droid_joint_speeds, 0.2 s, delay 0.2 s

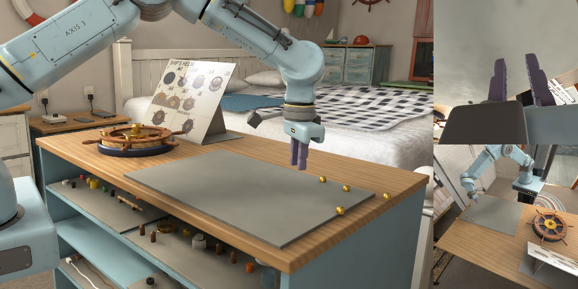R joints 6 50 -22 75 0 69 -31, 649 -189 95, -1 -1 -100, -32 -95 1, 24. Torso joints 505. Base. Camera 95 -767 332, 51 82 -25, 85 -53 1

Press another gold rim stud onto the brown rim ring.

[0.28, 0.37, 0.04, -0.61, -0.08, 0.27, -0.17, 0.67, 0.000, 0.000, 0.000, 0.00]
